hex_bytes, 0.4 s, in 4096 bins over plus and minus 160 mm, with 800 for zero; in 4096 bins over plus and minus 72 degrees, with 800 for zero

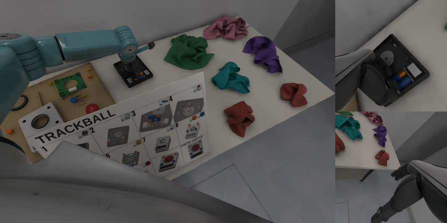R 498 379 104, 0 100 0, 34 0 94, 96, tips 15 -12 123, 21 106 124, 4 106 125. L -146 542 506, 18 96 -19, 55 -26 -80, 8, tips 17 -30 107, 18 -64 108, 6 -43 73. Base. Head 20 60. Camera 567, 0 87 50, 100 0 0

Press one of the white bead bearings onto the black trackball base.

80080080080080080000080080080080080080080080080047091667C851896597E7380180E8008007F3801800800800800800800800800
